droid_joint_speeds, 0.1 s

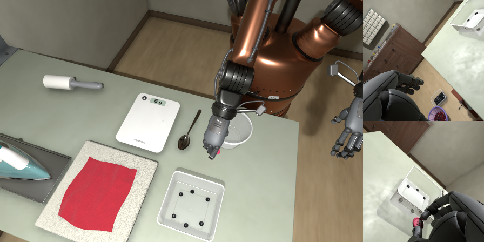R joints -34 48 -40 95 -2 9 23, 614 -128 866, 5 7 -100, 98 -21 3, 7, tips 15 25 90, 15 52 92, 5 37 54, -9 36 48. L joints -12 19 -5 111 -57 24 49, 520 151 950, 0 0 -100, -100 0 0, 81, tips 13 10 103, 18 -89 104, 3 -89 105, -11 -90 102. Torso joints 9. Camera 918 -140 1463, -52 -16 -84, -31 95 1

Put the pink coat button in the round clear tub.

[-0.33, -0.14, -0.21, 0.53, 0.01, -0.27, 0.08, 1.00, 0.000, 0.000, 0.000, 0.000, 0.000, 0.000, 0.000, 0.000, 0.000, 0.000, 0.000, 0.000, 0.00, 0.00, 0.00, 0.00, 0.00, 0.00, 0.00, 0.00, 0.000, 0.000, 0.000, 0.000, 0.000, 0.000, 0.000, 0.000, 0.000, 0.000, 0.000, 0.000, 0.000]
